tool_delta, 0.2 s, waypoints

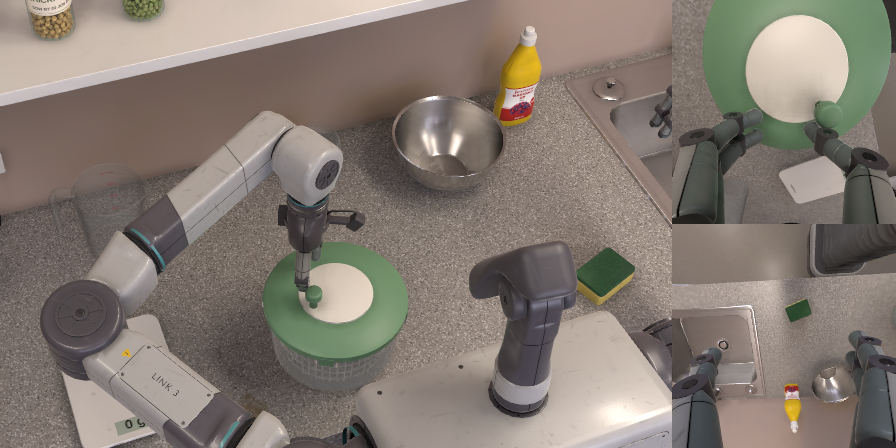R 579 1119 1190, 0 100 0, -93 0 -36, 126, tips 0 -75 146, 12 74 147, -12 74 147. L 1 1342 1060, 0 100 0, -10 0 -99, 42, tips 0 30 145, 12 -30 147, -12 -29 147. Camera 1531, 3 76 65, 100 -3 0

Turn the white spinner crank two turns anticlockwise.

R500500500500500500500i500500500m500500500 L517524500499500500502t500501500i500500500m500500500
